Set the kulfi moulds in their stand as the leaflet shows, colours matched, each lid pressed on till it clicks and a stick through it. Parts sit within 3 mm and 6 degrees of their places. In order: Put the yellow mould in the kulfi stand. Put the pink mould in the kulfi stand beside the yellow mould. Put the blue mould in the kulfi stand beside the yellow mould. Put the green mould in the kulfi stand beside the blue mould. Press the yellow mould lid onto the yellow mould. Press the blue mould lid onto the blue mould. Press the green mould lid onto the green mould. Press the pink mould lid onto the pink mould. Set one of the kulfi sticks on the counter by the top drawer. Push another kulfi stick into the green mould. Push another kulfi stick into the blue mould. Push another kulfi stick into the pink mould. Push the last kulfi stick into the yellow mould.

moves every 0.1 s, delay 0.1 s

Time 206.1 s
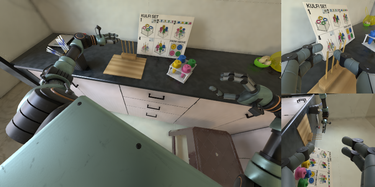C557 R579574309416500554499400500052t500465646i512534647m488534647e599617219 L459595432586516548548499413020t500519645i512482647m488482647e406586324 E532557

L499515497
L499511497500499500500
L500507498
L500502498
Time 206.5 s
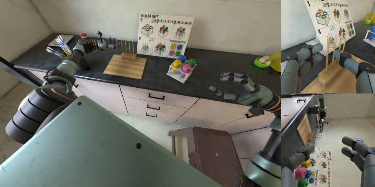C557 R579574309416500554499400500052t500465646i512534647m488534647e599617219 L458601431586516548549499413020t500519645i512482647m488482647e406588323 E532557

hold
hold
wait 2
L501498498
hold
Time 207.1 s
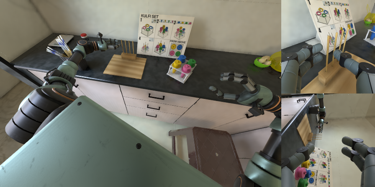C557 R579574309416500554499400500052t500465646i512534647m488534647e599617219 L458602431586516548549499413020t500519645i512482647m488482647e406588323 E532557

L501498498
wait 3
L501498499
L503498501
L505498502
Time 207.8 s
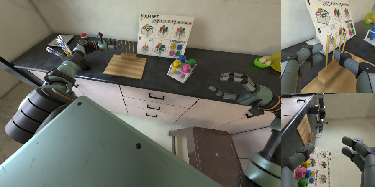C557 R579574309416500554499400500052t500465646i512534647m488534647e599617219 L459602431586516548549499413020t500519645i512482647m488482647e407588323 E532557

L505497502501500501500
L505498502
L505498501
L505498501
